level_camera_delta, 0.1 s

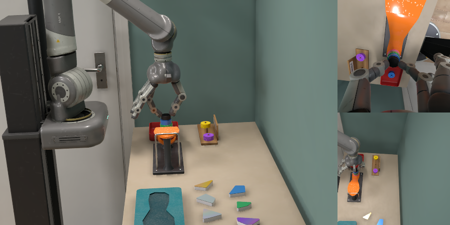R -37 610 1836, 0 100 -1, -99 0 -13, 23, tips 0 -24 176, 30 108 169, 0 22 178, -30 107 170. Camera 755, -1 32 95, 100 4 0

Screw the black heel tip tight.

R500500500500500500506t500497500i500500500m500504500r500500500
